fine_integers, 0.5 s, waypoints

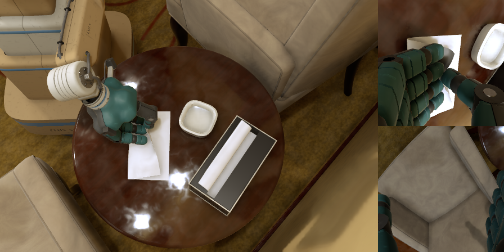R 678 2 981, 0 0 -100, 0 100 0, 156, tips 0 -96 181, 43 93 184, 14 93 184, -14 93 184, -43 93 184. L 450 358 636, 1 42 -91, -1 91 42, 0, tips 0 14 181, 43 -6 184, 14 -6 184, -14 -6 184, -43 -6 184. Camera 806 474 1552, -35 1 -94, 3 100 -1
67771,163,98063,-3,-31414,22,15640,0,-9584,18062,4273,9287,18367,1424,9287,18367,-1424,9287,18367,-4273,9287,18367,44965,35830,63579,-153,30590,6797,0,0,1357,18101,4273,-622,18393,1424,-624,18393,-1424,-624,18394,-4273,-621,18392

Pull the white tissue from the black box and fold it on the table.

67867,178,97999,6,-31399,22,15640,0,-9581,18064,4273,9284,18368,1424,9284,18368,-1424,9284,18368,-4273,9284,18368,44848,39053,61579,-297,30622,6814,13,0,918,18012,4273,-422,18324,1424,-422,18324,-1424,-422,18324,-4273,-422,18324
